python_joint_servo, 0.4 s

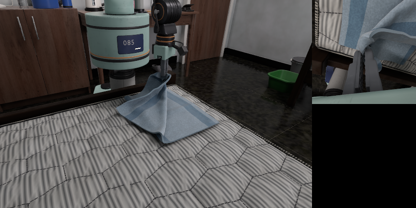R joints 9 52 7 113 -19 17 -18, 511 -28 637, 0 0 -100, 51 -86 0, 4. Torso joints 29. Camera 1078 -413 914, -74 46 -50, 52 86 2
arm.servo_j([0.161, 0.902, 0.122, 1.969, -0.325, 0.288, -0.311])
arm.gripper.move(0.004)
torso.move(0.029)

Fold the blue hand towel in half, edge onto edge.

arm.servo_j([0.163, 0.901, 0.124, 1.969, -0.328, 0.290, -0.317])
arm.gripper.move(0.000)
